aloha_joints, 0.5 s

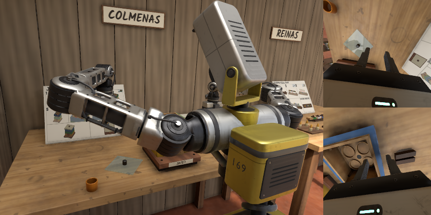R joints 103 45 -102 79 -81 89 33, 523 -278 918, 0 0 -100, 0 -100 0, 50. L joints 128 60 -116 95 -71 96 -58, 439 337 1005, 0 0 -100, 100 0 0, 42. Torso joints 329. Base. Camera -406 457 1292, 88 -40 -25, -40 -92 4
[2.229, 1.045, -2.022, 1.657, -1.248, 1.677, -1.018, 0.38, 1.792, 0.781, -1.776, 1.371, -1.405, 1.554, 0.572, 0.45, 0.329, 0.000, 0.000, 0.000]

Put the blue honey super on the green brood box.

[2.229, 1.045, -2.022, 1.656, -1.248, 1.677, -1.018, 0.38, 1.719, 0.788, -1.792, 1.382, -1.444, 1.474, 0.576, 0.45, 0.329, 0.000, 0.000, 0.000]
